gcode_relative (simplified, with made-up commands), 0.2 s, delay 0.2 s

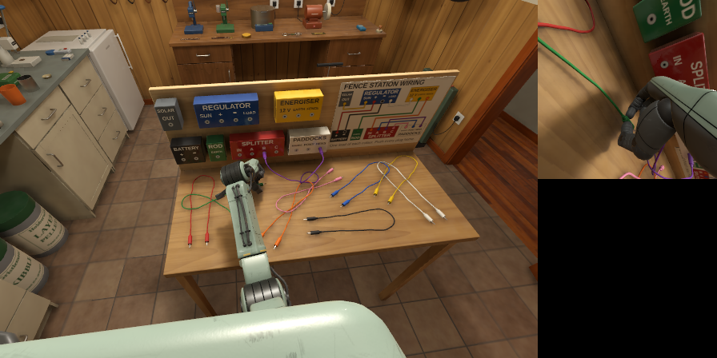R 75 691 23, 47 5 -88, -12 99 0, 0, tips 22 42 129, 24 69 130, 8 53 79, -13 50 70. Base. Head 83 48. Camera 39 79 742, 8 66 -74, 99 -12 0

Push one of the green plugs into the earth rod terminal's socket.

G91 G1 X-2.6 Y-0.7 Z7.9 A0.0 B0.0 C0.0 S0.0
